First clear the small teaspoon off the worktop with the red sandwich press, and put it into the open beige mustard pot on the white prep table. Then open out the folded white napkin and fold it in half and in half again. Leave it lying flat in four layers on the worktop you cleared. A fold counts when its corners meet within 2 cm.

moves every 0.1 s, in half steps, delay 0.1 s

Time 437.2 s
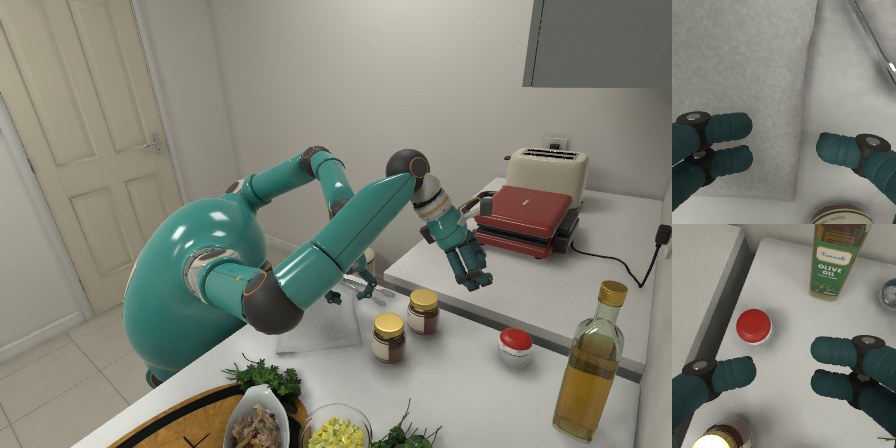C525 R561597392556582486469505405032t500475630i512524631m488524631e473586364 L500643442498600499600502509037t500528630i512474631m488474631e483575514

L506524495499498511500t500498500i500502500m500502500
L508532494499498511500t500496499i500503499m500503499
L508534494499500511500t500493497i500506498m500506498
L505534496t500499500i500501500m500501500
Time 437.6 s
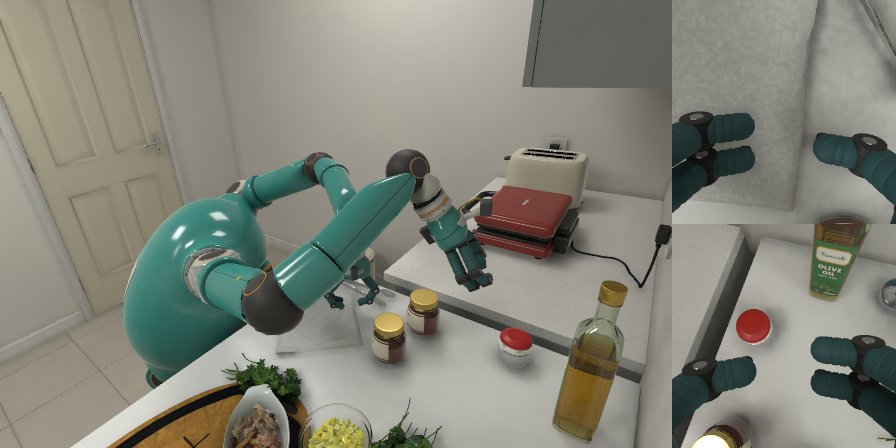C525 R561597392556582486469505405032t500475630i512524631m488524631e473586364 L501648441492600499599508510033t500526629i512475630m488475630e485580512

L503530500t500502501i500499501m500499501
L500518500
hold
hold
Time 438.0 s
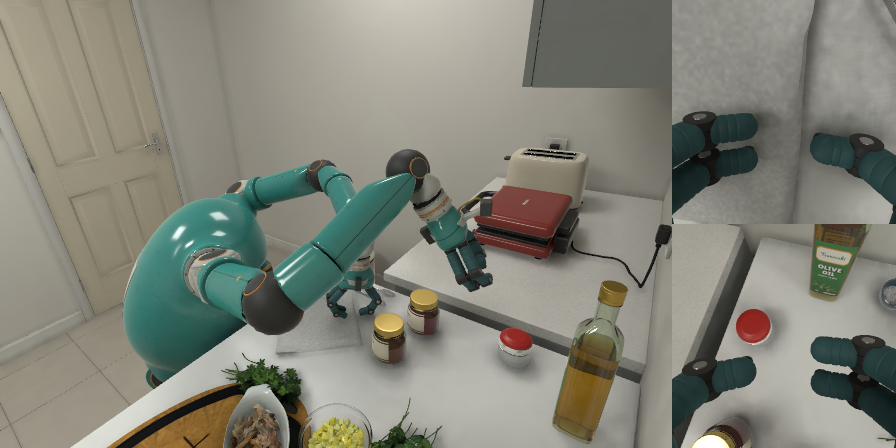C525 R561597392556582486469505405032t500475630i512524631m488524631e473586364 L502654440489599499599511510031t500525629i512476630m488476630e486585511

L500500500
L500504500
L498510501
L498512501
